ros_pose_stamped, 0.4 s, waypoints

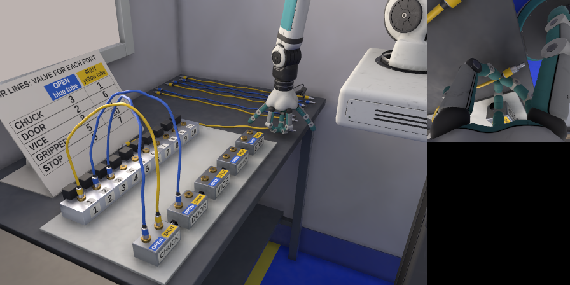R 401 -196 876, 0 0 -100, -21 98 0, 3, tips 0 -9 133, 105 -34 136, 6 7 133, -7 8 133, -105 -34 136. Base. Camera 54 900 1442, 42 -77 -47, -88 -47 -1
pose: {position: {x: 0.4010, y: -0.1959, z: 0.8763}, orientation: {x: -0.107, y: 0.994, z: 0.001, w: 0.001}}
gripper: {position: 0.0030}
thumb: {thumb_x: 0.0000, thumb_y: -0.0087, thumb_z: 0.1329}
index: {index_x: 0.1048, index_y: -0.0338, index_z: 0.1359}
middle: {middle_x: 0.0059, middle_y: 0.0071, middle_z: 0.1332}
ring: {ring_x: -0.0067, ring_y: 0.0082, ring_z: 0.1333}
little: {little_x: -0.1046, little_y: -0.0342, little_z: 0.1363}
base: {forward: 0.0000, left: 0.0000, turn_left: 0.000}

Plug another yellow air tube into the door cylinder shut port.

pose: {position: {x: 0.4036, y: -0.1922, z: 0.9297}, orientation: {x: -0.019, y: 1.000, z: -0.001, w: 0.011}}
gripper: {position: 0.0000}
thumb: {thumb_x: 0.0000, thumb_y: -0.0037, thumb_z: 0.1289}
index: {index_x: 0.0942, index_y: -0.0306, index_z: 0.1427}
middle: {middle_x: 0.0019, middle_y: 0.0030, middle_z: 0.1292}
ring: {ring_x: -0.0027, ring_y: 0.0032, ring_z: 0.1293}
little: {little_x: -0.0986, little_y: -0.0322, little_z: 0.1403}
base: {forward: 0.0000, left: 0.0001, turn_left: 0.000}
